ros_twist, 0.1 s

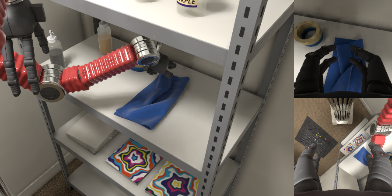R 339 14 1323, 0 0 -100, 0 100 0, 126, tips 18 -74 147, 18 74 147, -18 74 147, -18 -74 147. L 694 361 1036, 36 56 -74, 83 -56 -1, 34, tips 18 25 147, 18 -25 147, -18 -25 147, -18 25 146. Camera 516 -510 1669, 10 74 -66, 99 -13 0

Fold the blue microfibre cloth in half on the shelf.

right_twist: {linear: {x: 0.000, y: 0.000, z: 0.000}, angular: {x: 0.00, y: 0.00, z: 0.00}}
right_gripper: {position: 0.126}
right_thumb: {thumb_x: 0.000, thumb_y: 0.000, thumb_z: 0.000}
right_index: {index_x: 0.000, index_y: 0.000, index_z: 0.000}
right_middle: {middle_x: 0.000, middle_y: 0.000, middle_z: 0.000}
right_ring: {ring_x: 0.000, ring_y: 0.000, ring_z: 0.000}
left_twist: {linear: {x: 0.111, y: 0.091, z: -0.031}, angular: {x: -0.07, y: -0.01, z: 0.21}}
left_gripper: {position: 0.034}
left_thumb: {thumb_x: 0.000, thumb_y: 0.000, thumb_z: 0.000}
left_index: {index_x: 0.000, index_y: 0.000, index_z: 0.000}
left_middle: {middle_x: 0.000, middle_y: 0.000, middle_z: 0.000}
left_ring: {ring_x: 0.000, ring_y: 0.000, ring_z: 0.000}
